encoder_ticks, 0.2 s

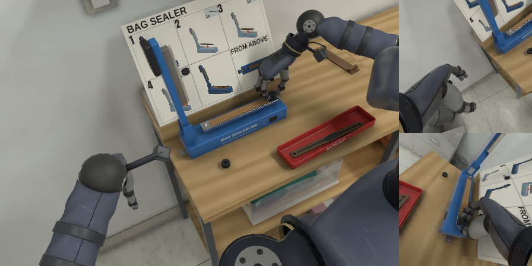R joints 73 38 -66 82 99 -73 -41, 581 -129 89, 0 0 -100, 18 98 0, 19, tips 15 32 124, 23 65 125, 6 66 125, -10 40 64, -21 39 57. L joints 91 96 -72 136 79 -75 42, 398 357 183, 0 0 -100, -100 0 0, 70, tips 15 -5 124, 24 -89 125, 7 -89 125, -10 -40 66, -21 -39 60. Torso joints 579. Base. Camera -74 310 810, 64 -19 -74, -41 -90 -12
2883,2484,1296,2986,3173,1220,1582,19,15,32,124,23,65,125,6,66,125,-10,40,64,-21,39,57,3084,3141,1224,3591,2950,1196,2520,70,15,-5,124,24,-89,125,7,-89,125,-10,-40,66,-21,-39,60,579,0,0,2048

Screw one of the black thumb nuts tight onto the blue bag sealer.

2882,2536,1268,3117,3007,1319,1940,4,16,38,123,23,61,124,6,62,124,-10,40,61,-20,39,55,3084,3141,1223,3590,2950,1197,2520,70,15,-5,124,24,-88,125,7,-89,125,-10,-40,66,-21,-39,59,579,0,0,2048
